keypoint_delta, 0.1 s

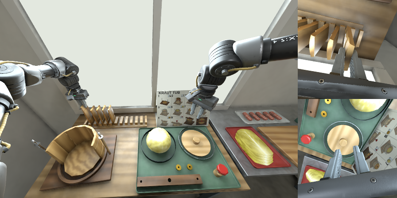R 234 368 344, 0 100 -1, -65 1 76, 25. L -453 465 512, 0 100 0, -100 0 -3, 12. Base. Camera 682, 0 62 78, 100 0 0

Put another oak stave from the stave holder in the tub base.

R499500499500499501500499501 L503489455514501502490500499
